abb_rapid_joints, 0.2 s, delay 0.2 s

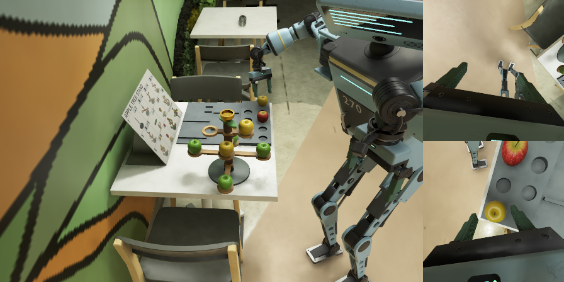R joints 111 120 -116 94 -72 72 -124, 139 -629 818, -1 34 -94, 100 0 -1, 72. L joints 3 132 33 103 129 -87 31, 435 350 1176, 0 0 -100, 0 -100 0, 110. Torso joints 434. Base. Camera 963 743 1749, -28 -74 -61, -92 39 -5
T_ROB_R: MoveAbsJ [111.2,120.1,-116.4,94.1,-72.4,71.8,-123.6], vmax, fine, tool0;
T_ROB_R: g_MoveTo 72.5;
T_ROB_L: MoveAbsJ [3.4,131.8,33.1,102.5,129.2,-87.5,31.2], vmax, fine, tool0;
T_ROB_L: g_MoveTo 110.0;
Set_torso [433.8];
Set_base [0.0,0.0,0.0];

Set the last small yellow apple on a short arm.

T_ROB_R: MoveAbsJ [113.1,117.3,-123.1,91.4,-71.2,66.6,-125.2], vmax, fine, tool0;
T_ROB_L: MoveAbsJ [4.3,131.8,33.4,102.3,129.5,-88.1,31.2], vmax, fine, tool0;
Set_torso [429.9];
